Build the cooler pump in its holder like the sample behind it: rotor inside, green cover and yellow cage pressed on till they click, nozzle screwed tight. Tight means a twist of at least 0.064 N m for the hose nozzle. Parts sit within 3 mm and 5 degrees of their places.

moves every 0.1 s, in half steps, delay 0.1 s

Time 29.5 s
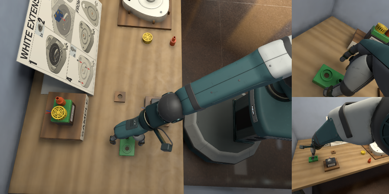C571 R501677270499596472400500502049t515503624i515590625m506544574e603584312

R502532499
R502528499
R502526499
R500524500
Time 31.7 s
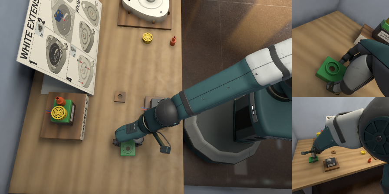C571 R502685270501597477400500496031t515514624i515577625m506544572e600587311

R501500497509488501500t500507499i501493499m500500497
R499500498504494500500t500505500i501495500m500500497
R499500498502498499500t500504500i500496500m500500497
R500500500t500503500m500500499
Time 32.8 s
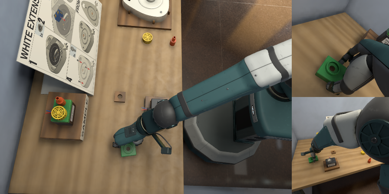C571 R501685269502599484401500487030t515515624i516576626m507544569e599587310

Rt502528494i503473493m500500497
Rm500500497
Rm500500497
Rm500501498
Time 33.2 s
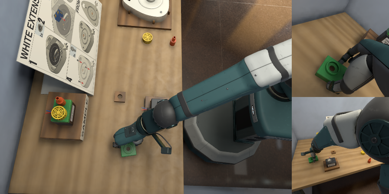C571 R501685270502599484401500487029t515515624i516576626m506544565e599587310

R500498500
R498494501
R498488501
R500482500
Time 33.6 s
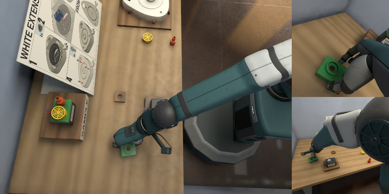C571 R501685269502599484401500487030t515515624i517576626m506545564e599587310

R500476500
R500468500
R501470502
hold
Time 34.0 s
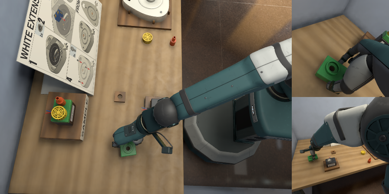C571 R501679270502599484401500487030t515515624i517576626m506545564e602585311

hold
hold
hold
R511480513500502500500
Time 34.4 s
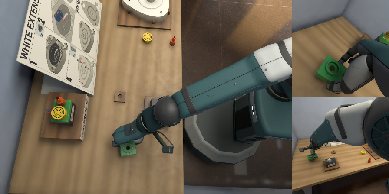C571 R501678270502599484401500487030t515515624i517576626m506545564e602585311

R523462528500504500500
R542454551500508500500
R553454568500510500500
R559460578500512500500
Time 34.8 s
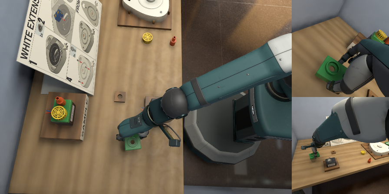C571 R508670278501599484400500491030t515515624i517576626m506545564e613578317

R562468582500512500500t504528494m500500499
R562476582501512497500
R559484578501512497500
R545502558502508499500
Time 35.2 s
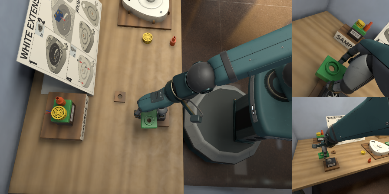C571 R521664295500599483400500500030t516515625i517576626m506545563e629571324

R530520536502504499500
R513518519501502497500
R503506508
hold
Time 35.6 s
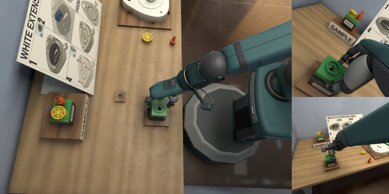C571 R527666301499599484400500504030t517515625i517576626m506545563e632571325

hold
hold
hold
R501500502
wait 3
R500502500
R500504500
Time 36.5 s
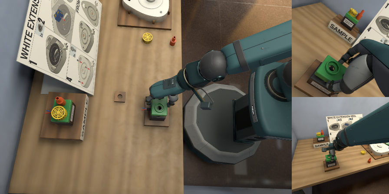C571 R527666302500599484400500504030t517515625i517576626m506545563e632571325

R501508497
R501514497
R501516497
R501512497
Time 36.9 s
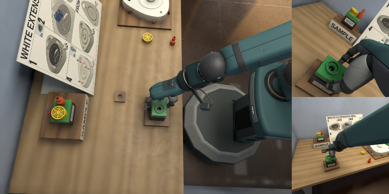C571 R527668301500599484400500504030t517515625i517576626m506545563e631571325

R502510499
R500508500
R498506501
R500506500
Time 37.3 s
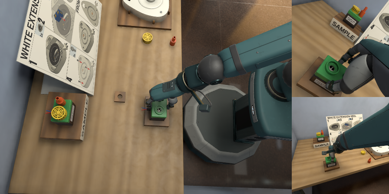C571 R527671301500599484400500503030t517515625i517576626m506545563e629571325

R500506500
R500508500
R500510500
R500510500
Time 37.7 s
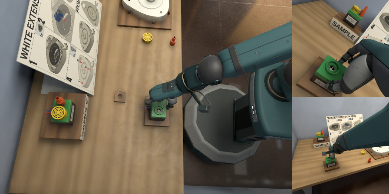C571 R527671301499599484400500503030t517515625i517576626m506545563e629571325

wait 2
R500504500t501528494
R500500500
R498496501
R498492501
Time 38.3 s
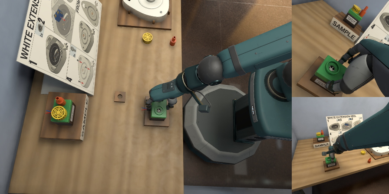C571 R527671301500599484400500503030t517515625i516576626m506545563e629571325

hold
hold
hold
R500502500
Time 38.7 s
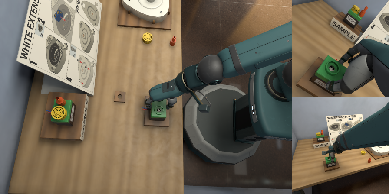C571 R527671301500599484400501504030t516515625i516576626m506545563e629571325

R501506502
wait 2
R500500500t501521496i501479495
Rt500507499i500493499
Rt500499500i500501500
R500496500t500497500i501503500
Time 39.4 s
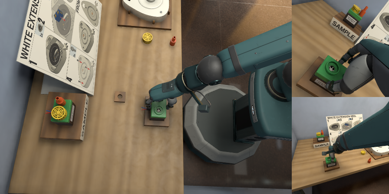C571 R527671301500599484400500504031t516515625i516576626m506545563e629571325

R500478500t500495500i501505500
R498462505t500491500i500511500m500499505
R495466534503506501500t499493500i499508500m500498507
R493482569504510500500t499497500m500498507
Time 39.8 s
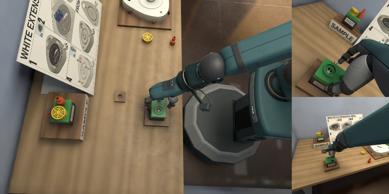C571 R527667301500599484400500504040t516509625i517583626m506544564e631571325

R490498595506512500500m500500506
R489510609508514499500i499500500m500501504
R485518616508516499500t500501500m500501503
R484520619508516499500
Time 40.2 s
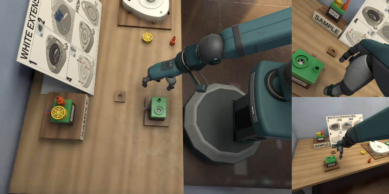C571 R525666320498599489401500513044t515506625i516587626m506543572e632571328

R485520621508516499500
R485520621508516499500
R484520619508514497500
R484520617508514497500
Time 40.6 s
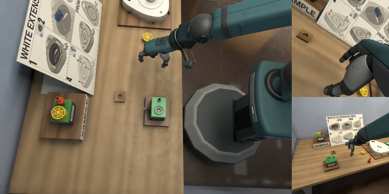C571 R521670344498600494403500524044t515506625i515587626m506543574e626572332

R489522615506514498500
R495524608506514500500
R498520588504512500500
R499514566504508499500
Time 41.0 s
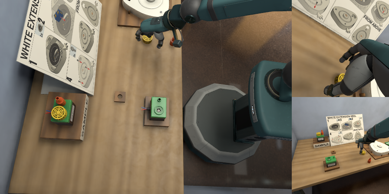C571 R519675370500600498407500536044t515506625i515587626m506543574e617576340

R502506540
hold
hold
hold
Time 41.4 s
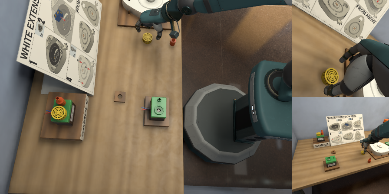C571 R519676377501600499407501538044t515506625i515587626m506543574e616577341

R499520509t500499500i500501500
R499538515501502502500t500505500i500495500
R500542511t500501500i500499500
R503532503t500508500i500492500m500500499
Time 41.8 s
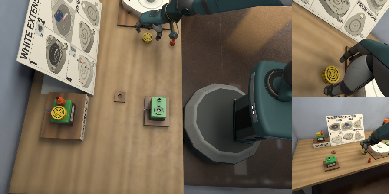C571 R518680379500600500408500539043t515507625i515587626m506543574e614578343

R503518501t500499500i500501500m500500501
Rm500500501
R500500500
hold
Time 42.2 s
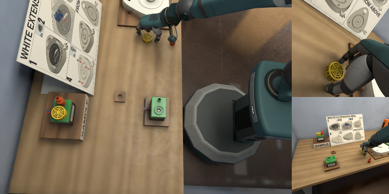C571 R519685379500600500408500539041t515508625i515585626m506543575e612579344

hold
Ri500501500
hold
R499500498
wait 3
R501500497t500504500i500496500
R501502497
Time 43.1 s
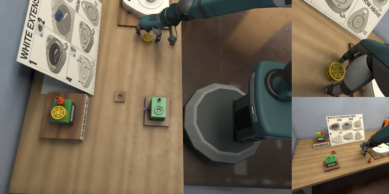C571 R519685379500600500408500539041t515508625i515585626m506543575e612579344

Ri500496500
Rt500503500i500496500
Rt500503500i500496500
Rt500503500i500495500
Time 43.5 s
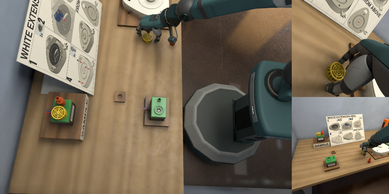C571 R519685378500600500408500539035t515512625i515581626m506543575e612579344

Rt500503500i500495500
Rt500504500i500494500
Rt500504500i500494500
Rt500504500i500494500
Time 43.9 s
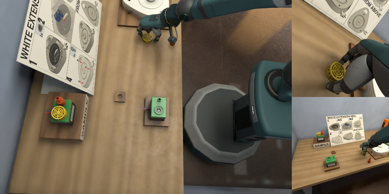C571 R519685378500600500408500539026t515517625i515573626m506543575e612579344

R500496500t500504500i500494500
R501492502t500505500i500493500
R501486502t500509499i501490498m500500499
R502478499t501519496i503482494m500500497
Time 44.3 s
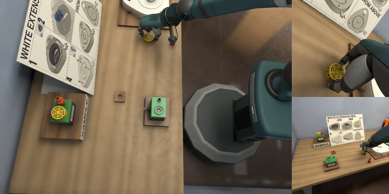C571 R519684379500600500408500539023t515518625i515569626m506543574e613579343

R502472499t502528492i504475490
R502470499i503476491m500500497
R500480500t502528492i503474491m500500497
Rm500500497
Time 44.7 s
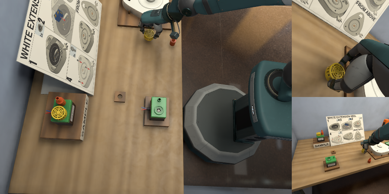C571 R519678378500600500408500539021t515520624i515568625m507544571e615577342

Rm500500497
hold
R501498497500498500500m500500497
R503484480502494499500
R505468456502490499500m500500497
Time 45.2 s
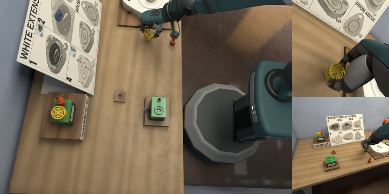C571 R519678378500600500407500538021t515520624i514568625m507544566e617576341

R507460427500486500500
R510462405499480498500
R512468393499478498500m500501498
R514472388499478498500
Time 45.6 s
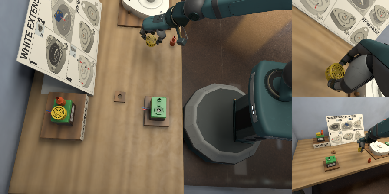C571 R521670364500600501404500528021t515520624i514568625m507544564e623573336

R511472385500476500500
R510474383500476500500
R509478381497476499500
R509484381497476499500
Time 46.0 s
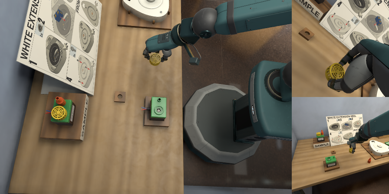C571 R524664340500600502401500510021t515520624i514568625m507545562e631571330

R508486384497476499500
R506486385497476499500
R509490386498476501500
R511498391498478501500
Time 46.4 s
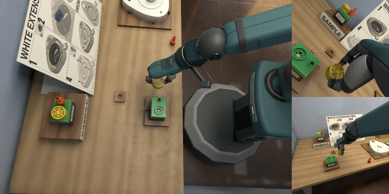C571 R526660313500600501401500490021t515520624i514568625m507545562e634570326

R509508416497482499500
R504518441499488498500
R503514467
R501504485498498501500
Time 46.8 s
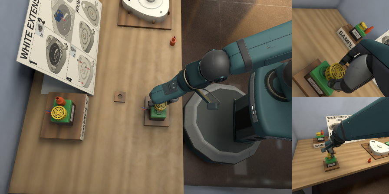C571 R527662298501600501402501478021t515520624i514568625m507545562e632571324

hold
hold
hold
hold
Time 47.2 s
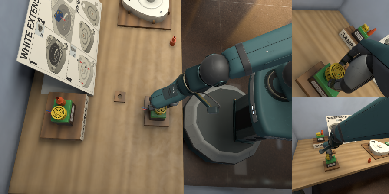C571 R527662297500600500402500478021t515520624i514568625m507545562e632571324

R498504501
R497508499
R497512499
R500514500
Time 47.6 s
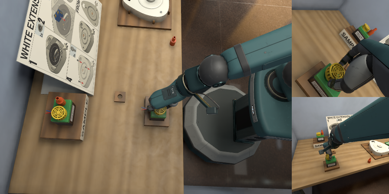C571 R527664297500600500402500478021t515520624i514568625m507545562e631571324

R501516502
R498514501
R498510501
R498506501
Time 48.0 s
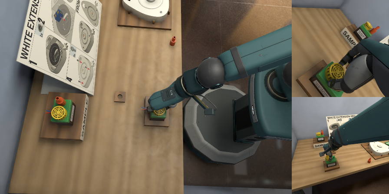C571 R526667297500600500402500478021t515520624i514568625m507545562e629571324

R498508501
R498510501
hold
R500512500
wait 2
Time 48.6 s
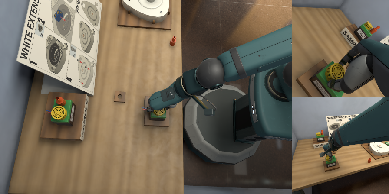C571 R526667297500600500402500478021t515520624i515568625m507545562e629571324

R500508500
R500504500
R500498500
R500494500
hold
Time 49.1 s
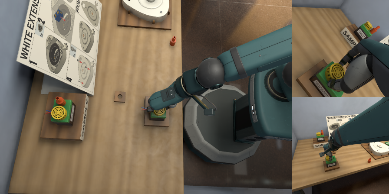C571 R527667297500600500402500478021t515520624i515568625m507545562e629571324

hold
hold
R501502502
R501506502
hold
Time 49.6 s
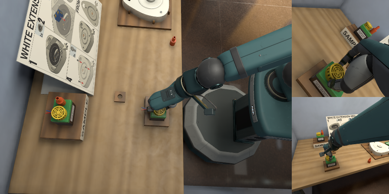C571 R527667297500600500402500478021t515520624i515568625m507545562e629571324

hold
R500500500
R500496500
R500494500
hold
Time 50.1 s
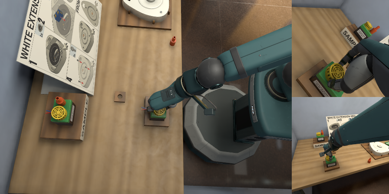C571 R527667297500600500402500478021t515520624i515568625m507545562e629571324

hold
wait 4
R500496500
hold
hold
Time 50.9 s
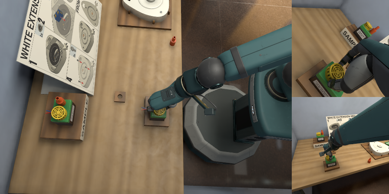C571 R526666297500600500402500478021t515520624i515568625m507545562e629571324

hold
R501502502
R501504502
R501504502
R500504500
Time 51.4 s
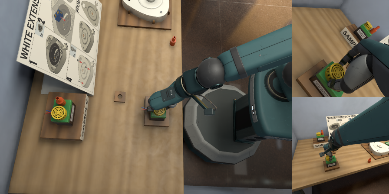C571 R527667297500600500402500478021t515520624i515568625m507545562e629571324

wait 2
Rt501514498i502487497
R501500502t500501500i500499500
Rt500498500i500502500
R501498502t500496500i500504500
R501482502t500491500i500511500m500499503
R502466510500502500500t500491500i500514500m500499507
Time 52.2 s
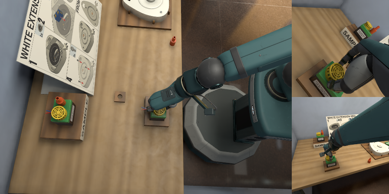C571 R527667297500600500402500478026t515517624i514571625m507545562e629571324

R508470544498512501500t500496500i500509500m500499508
R517486581497520499500i501502500m500500506
R524498604499524498500t500501500m499500505
R527504614500526500500t500501500
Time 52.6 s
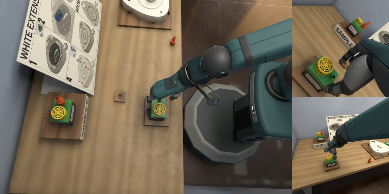C571 R529661307500600499401500486038t515510625i515583626m507543571e635570326

R527510618500528500500m500500502
R527516618500528500500
R527520618502528499500
R527520620502528499500
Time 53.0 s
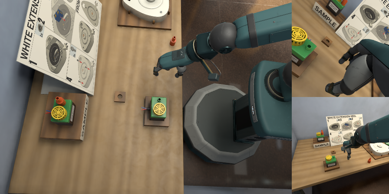C571 R535664333500600499400500510037t515511625i515582626m506543574e642569329

R527518620502528499500
R529516619502528499500
R528518617502526499500
R526518612502526499500
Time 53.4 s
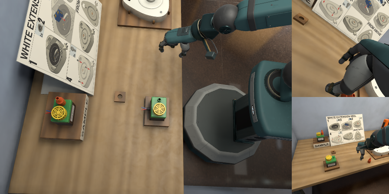C571 R541668357500600499405500531037t515511625i515582626m506543574e641569331

R521514592502520499500
R514508567502514499500
R511504541
R508502521502502499500
